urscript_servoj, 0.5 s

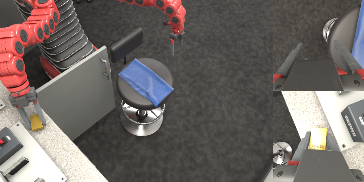R joints -12 32 29 9 4 -34 -18, 691 -513 934, 45 -24 -86, -46 -89 1, 40. L joints 4 28 7 4 4 -30 -12, 755 315 705, 17 2 -98, 9 -100 0, 80. Torso joints 476. Camera 1154 -474 1716, -32 36 -88, 72 69 2
servoj([-0.2072, 0.5636, 0.5068, 0.1647, 0.0737, -0.5925, -0.3179]) # right
rq_move(129) # right
servoj([0.0626, 0.4881, 0.1204, 0.0746, 0.0640, -0.5300, -0.2069]) # left
rq_move(0) # left
set_torso([0.476])

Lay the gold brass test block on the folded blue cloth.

servoj([-0.0994, 0.6077, 0.4150, 0.1637, -0.0459, -0.6219, -0.3113]) # right
rq_move(160) # right
servoj([0.0619, 0.4871, 0.1209, 0.0760, 0.0652, -0.5308, -0.2072]) # left
rq_move(2) # left
